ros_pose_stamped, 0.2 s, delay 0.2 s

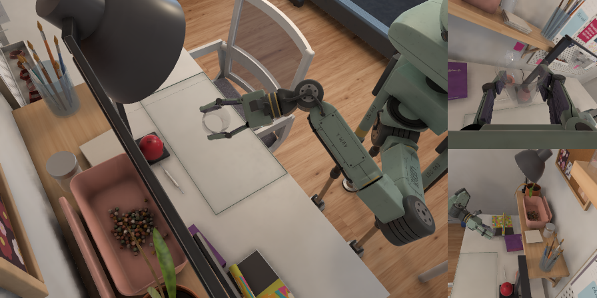R 741 -224 354, 84 -43 -33, -25 -85 46, 60. Camera 1037 247 1086, -32 -44 -84, -84 54 3
pose: {position: {x: 0.7408, y: -0.2245, z: 0.3538}, orientation: {x: 0.814, y: 0.017, z: 0.512, w: 0.274}}
gripper: {position: 0.0600}

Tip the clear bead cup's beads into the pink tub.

pose: {position: {x: 0.6752, y: -0.2536, z: 0.2653}, orientation: {x: 0.778, y: -0.274, z: 0.481, w: 0.296}}
gripper: {position: 0.0484}
